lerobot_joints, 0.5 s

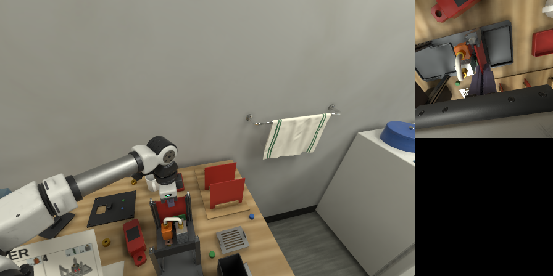R joints -61 98 91 120 84 85 31, 663 9 149, 1 0 -100, 100 1 1, 2. Torso joints 670. Base. Camera 255 -20 680, 80 -19 -57, -23 -97 0
{"j1.pos": -61.2, "j2.pos": 98.1, "j3.pos": 91.3, "j4.pos": 119.9, "j5.pos": 84.3, "j6.pos": 84.6, "j7.pos": 31.1, "grip.pos": 2, "t1.pos": 669.8, "forward.pos": 0.0, "left.pos": 0.0, "turn_left.pos": 0.0}

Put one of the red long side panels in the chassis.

{"j1.pos": -61.1, "j2.pos": 98.1, "j3.pos": 91.7, "j4.pos": 120.1, "j5.pos": 84.8, "j6.pos": 84.5, "j7.pos": 30.8, "grip.pos": 26, "t1.pos": 669.7, "forward.pos": 0.0, "left.pos": 0.2, "turn_left.pos": 0.0}
